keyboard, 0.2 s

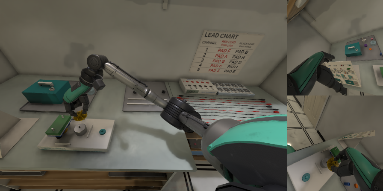R -231 348 297, 0 100 0, -90 0 -44, 3, tips 15 40 124, 15 71 125, 6 45 62, -10 43 56, -22 42 51. L -518 57 228, 0 100 -1, 51 0 -86, 96, tips 15 12 123, 21 -106 124, 4 -106 125, -13 -107 122, -28 -104 102. Base. Head -31 33. Camera 1308, 4 63 77, 100 -6 0

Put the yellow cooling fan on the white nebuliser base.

R> a15 f22 s16 q2 x3
